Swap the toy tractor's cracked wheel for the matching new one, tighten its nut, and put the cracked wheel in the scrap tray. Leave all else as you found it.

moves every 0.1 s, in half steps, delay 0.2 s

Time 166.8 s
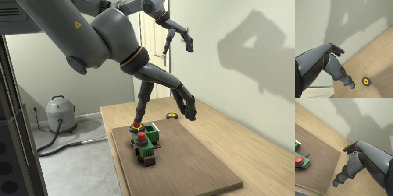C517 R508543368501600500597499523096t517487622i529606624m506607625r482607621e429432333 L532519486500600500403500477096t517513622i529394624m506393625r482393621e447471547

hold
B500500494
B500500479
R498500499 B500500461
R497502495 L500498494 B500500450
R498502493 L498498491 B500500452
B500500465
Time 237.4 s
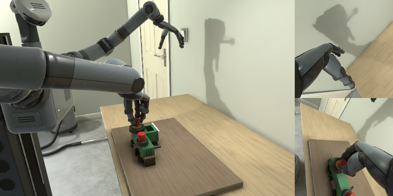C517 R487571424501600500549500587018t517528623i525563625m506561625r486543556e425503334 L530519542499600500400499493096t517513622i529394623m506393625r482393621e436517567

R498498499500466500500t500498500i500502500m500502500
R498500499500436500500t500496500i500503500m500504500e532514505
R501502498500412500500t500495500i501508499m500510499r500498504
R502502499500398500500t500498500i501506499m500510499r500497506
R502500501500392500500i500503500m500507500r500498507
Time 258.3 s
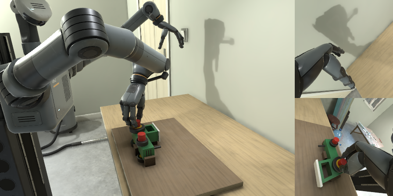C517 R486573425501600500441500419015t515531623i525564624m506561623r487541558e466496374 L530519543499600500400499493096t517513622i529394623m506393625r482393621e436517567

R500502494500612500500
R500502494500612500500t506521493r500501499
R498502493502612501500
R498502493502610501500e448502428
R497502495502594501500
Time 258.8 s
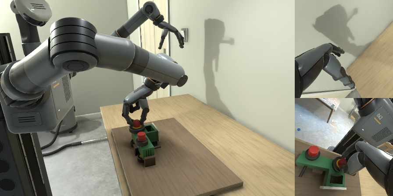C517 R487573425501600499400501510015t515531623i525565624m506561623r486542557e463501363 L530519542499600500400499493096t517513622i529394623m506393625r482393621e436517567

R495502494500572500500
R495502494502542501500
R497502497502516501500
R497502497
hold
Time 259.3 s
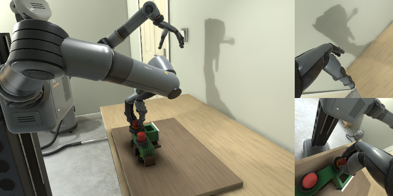C517 R487573425501600500427501568015t516531623i525565624m506561623r486543557e452501350 L530519542499600500400499493096t517513622i529394623m506393625r482393621e436517567

R497502497500504500500
R497502497500526500500
R497504497500554500500
R497504497500582500500
R496502499500600500500
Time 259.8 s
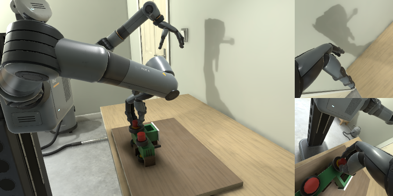C517 R487573424501600499437501578015t516531623i525565624m506561623r486543557e450502348 L530519542499600500400499493096t517513622i529394623m506393625r482393621e436517567

R496502499501600498500
R496502501501588498500
R495502503502574501500t507520493i499488496 L499500502
R497502503502564501500e463512483
R498502501500550500500
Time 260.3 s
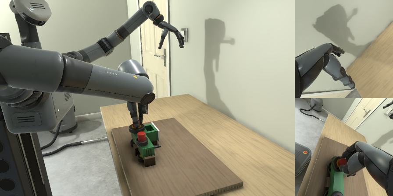C517 R487573424501600499516501599015t515532623i525565624m506561623r486543557e432503336 L530518542499600500400499493096t517513622i529394623m506393625r482393621e436517567

R498502501501538498500
R497500503501522498500
hold
hold
Rt511520493m500497499 L500500500
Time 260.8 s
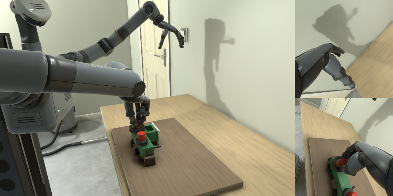C517 R487573424501600500549500587014t514532623i525565624m506560622r486543557e426504334 L530518542499600500400499493096t517513622i529394623m506393625r482393621e436517567

hold
R496502501
Re500516494
Re502522492
Re502520494
Re503518497
Re503518497
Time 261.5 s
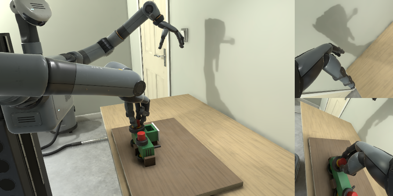C517 R487573424501600500549500587014t514532622i525565624m506560623r486543557e426506333 L530518542499600500400499493096t517513622i529394623m506393625r482393621e436517567

Rt512520493i499487496m500496498e503520497
hold
Re501518496
hold
Re502524494
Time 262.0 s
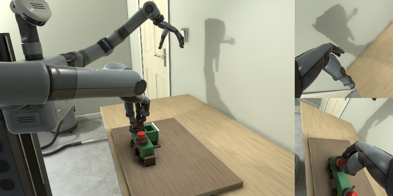C517 R487573424501600500549500587014t515532623i525566624m506560622r486543557e427511331 L530518542499600500400499493096t517513622i529394623m506393625r482393621e436517567

hold
Re503524497
Re504530495
Re504532495
Re503528497
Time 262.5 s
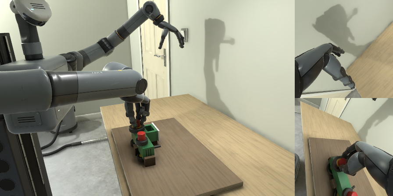C517 R487573424501600500549500587014t515532623i525566624m506560622r486543557e427516330 L530518542499600500400499493096t517513622i529394623m506393625r482393621e436517567

Rt512520493m500497499e503532497
Re505540497
Re509546498
Re508554500
Re512574501
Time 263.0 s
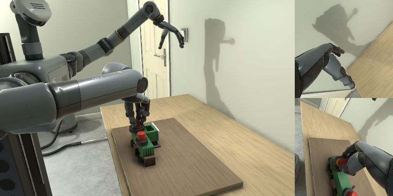C517 R487573424501600500549499587014t516532623i525566624m506560622r486543557e428525329 L530518542499600500400499493096t517513622i529394623m506393625r482393621e436517567

Re513576504
R497500503498500499500e516594511
Re520630518
Re514608525
Re512586529
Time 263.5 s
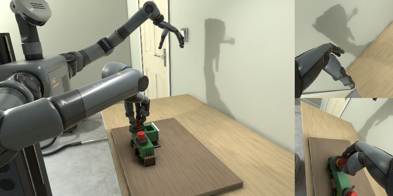C517 R487573424501600499548500588014t516532623i525566624m506559622r486543557e431540329 L530518542499600500400499493096t517513622i529394623m506393625r482393621e436517567

R494500505498506499500t511520493i498485495m500498500e515608548
R497500503498514499500e516644582
R498500501500522500500e511646605
R499500502500524500500e507614604
R498500501498522499500e503578588
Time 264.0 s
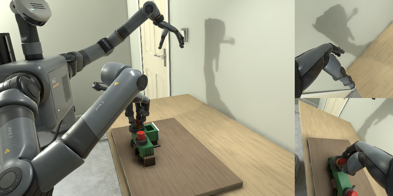C517 R487573424501600500552500586014t517532623i525566624m506559623r486543557e434572342 L530518542499600500400499493096t517513622i529394623m506393625r482393621e436517567

R498500501498516499500t502519493e501544559
hold
R499500502498504499500
Rt500518493m500496498
Rt500518494i499486496
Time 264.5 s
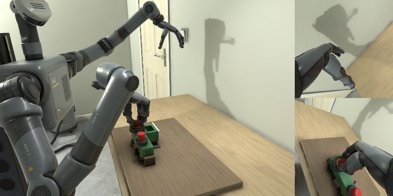C517 R487573424500600500564500577015t524532623i525566624m506560623r486543557e434590360 L530518542499600500400499493096t517513622i529394623m506393625r482393621e436517567

R500498500t500509497i499493498m500498499
R500496500500498500500t501500500i500501500m500500501
Rt501499500i500501500m500501500
R500496500t501499500i500501500m500502500
R498496499500490500500t500499500i500502500m500503500
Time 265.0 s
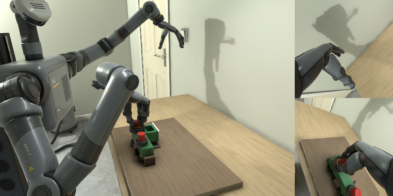C517 R487573424500600500564500577017t523530623i525568624m506561624r486543557e435590360 L530518542499600500400499493096t517513622i529394623m506393625r482393621e436517567

R498498499500474500500t500497500i500503500m500503500
R499500502500444500500t497493500i501506500m500508500r500499504e514478481
R499500502500412500500t495494500i500504500m500509500r500498506e527442450
R500502500499396502500t495496500i500501500r500498507e540416437
R501500498499392502500t496498500i500498500m500502501r500499505e548404450
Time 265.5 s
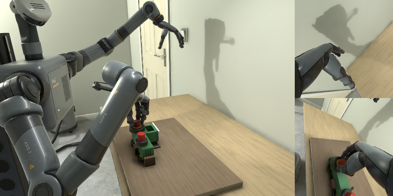C517 R486573424501600499538500593029t522525624i526573624m506568624r487542559e437588359 L530518542499600500400499493096t517513622i529394623m506393625r482393621e436517567

R501500498502418501500m500499501r500500504e540426472
R502500499502464501500
Ri500499500
R498500499500500500500
R498500499m500499500
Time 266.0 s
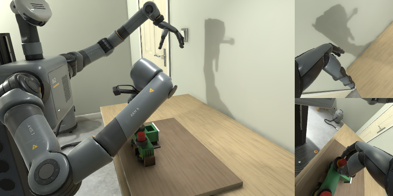C517 R487573424501600500472500596033t517522623i526572624m506571625r487541566e446570348 L530519542499600500400499493096t517513622i529394623m506393625r482393621e436517567

Rt500506500i500495500m500493500
Rt500511500i499489500m500488500
R500500500500502500500t500509500i499491500m500495500
Rt500503498i500500499m500499498
R501500498500504500500t501511496i500498498m500496496r500500497
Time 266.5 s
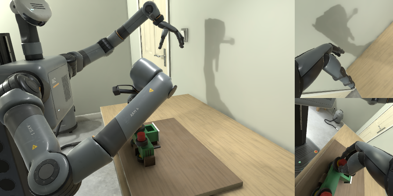C517 R487573424501600500473500596019t517529624i525565625m506564626r487541566e446570348 L530518542499600500400499493096t517513622i529394623m506393625r482393621e436517567

R500500500500504500500t501513496i500496498m500494497
R500500500500506500500t501511497r500500497
R500500500500508500500t501512497i499493499m500492498r500500497
R500500500500506500500
Rm500491497r500500497
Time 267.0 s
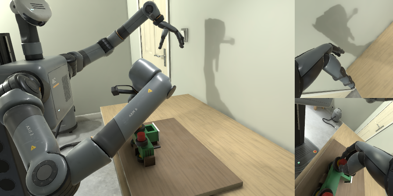C517 R487573424501600500477500597018t517531623i525565624m506565624r487541563e445570348 L530518542499600500400499493096t517513622i529394623m506393625r482393621e436517567

R500502500500502500500t502513496r500500497
hold
Rt502514496r500501498
R500502500500512500500t502517495i499492498m500491497r500501498
R500502500500530500500
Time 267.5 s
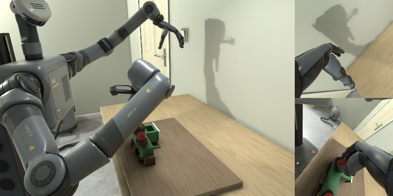C517 R487573424501600500479500598017t517531623i525564624m506564624r487541559e445570347 L530518542499600500400499493096t517513622i529394623m506393625r482393621e436517567

R501502498500544500500t503519494i499491497m500490496r500501499
R501504498500554500500t504520494m500489496
R500502500500550500500
R501502498500542500500
R502502499500528500500t508519493m500488495
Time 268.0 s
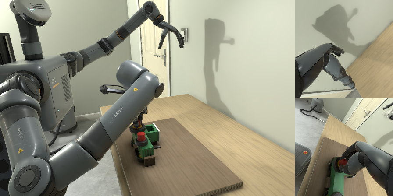C517 R486573424501600500513500599016t514532623i525563624m506565624r486542557e439570343 L530518542499600500400499493096t517513622i529394623m506393625r482393621e436517567

hold
hold
Rt509518494i499493498
R505502497500498500500t504509498i500497499m500494498
R505502497500494500500t499500500i500501500m500500501
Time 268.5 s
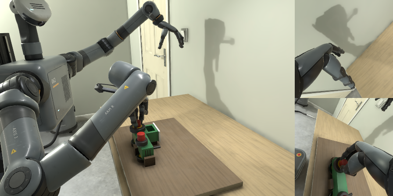C517 R486573425500600500528500596015t513532622i525562624m506565625r486542557e436569341 L530518542499600500400499493096t517513622i529394623m506393625r482393621e436517567

R505500497498490499500t500499500m500501500
R505494497498484499500t500499500i500501500m500501500
R503468497500476500500t500498500i500501500m500502499
R502438499500470500500t500497500i500502500m500503500
R500410500500460500500t502490500i501509500m500509499r500499504
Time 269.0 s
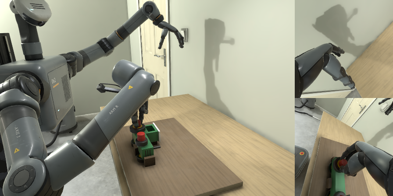C517 R486572424500600499517500598020t513530623i525566624m506567625r486542557e438569342 L530518542499600500400499493096t517513622i529394623m506393625r482393621e436517567

R498396501500454500500t503485501i501515501m500513500r500499505e570438525
R499408502500460500500t503483501i502516501m500514500r500499505e556432516
R500434500500470500500i501510500r500499505e536436506
R501464498500484500500t501494500r500499505e515460498
hold
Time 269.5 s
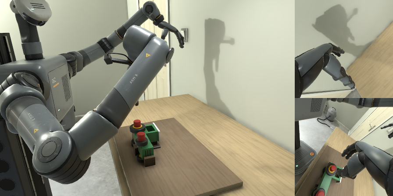C517 R487549424501600500482500598053t516512624i527582625m506583625r487541562e453556347 L530519542499600500400499493096t517513622i529394623m506393625r482393621e436517567

Rt501499500
hold
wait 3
R499500502
hold
hold
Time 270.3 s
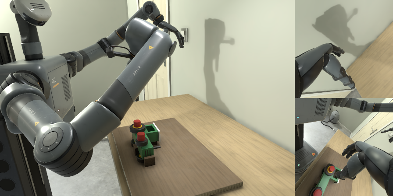C517 R487546424501600500478500597060t517508624i527585625m506585625r487540566e455551347 L530518542499600500400499493096t517513622i529394623m506393625r482393621e436517567

hold
hold
hold
hold
hold
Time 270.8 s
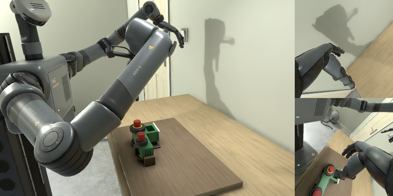C517 R487546424501600500478500597060t517508624i527585625m506585625r487540566e455551347 L530518542499600500400499493096t517513622i529394623m506393625r482393621e436517567

hold
hold
hold
hold
hold
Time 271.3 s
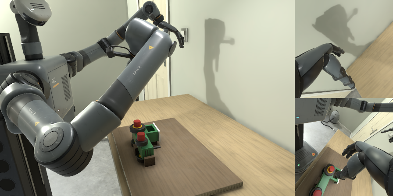C517 R487546425501600500478500597060t517508624i527585625m506585625r487540566e455551347 L530518542499600500400499493096t517513622i529394623m506393625r482393621e436517567

done
